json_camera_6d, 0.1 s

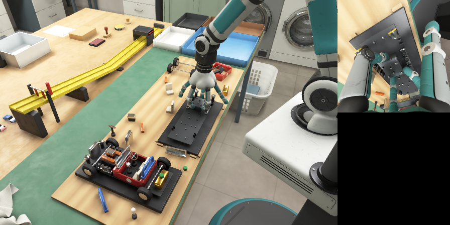R 128 -41 1057, -2 79 61, -28 58 -77, 53, tips 0 -32 145, 100 -32 140, 19 27 145, -24 31 146, -89 -29 145. Base. Camera 730, 0 -76 -65
{"arm": {"position": [0.128, -0.041, 1.057], "rotation": [0.959, 0.189, -0.213, -0.284, 0.578, -0.765], "gripper": 0.053, "thumb": [0.000, -0.032, 0.145], "index": [0.100, -0.032, 0.140], "middle": [0.019, 0.027, 0.145], "ring": [-0.024, 0.031, 0.146], "little": [-0.089, -0.029, 0.145]}, "base": [0.000, 0.000, 0.000]}

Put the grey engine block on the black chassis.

{"arm": {"position": [0.129, -0.038, 1.060], "rotation": [0.958, 0.190, -0.213, -0.285, 0.578, -0.765], "gripper": 0.038, "thumb": [-0.001, -0.017, 0.138], "index": [0.099, -0.032, 0.141], "middle": [0.007, 0.025, 0.141], "ring": [-0.002, 0.010, 0.132], "little": [-0.089, -0.029, 0.145]}, "base": [0.000, 0.000, 0.000]}
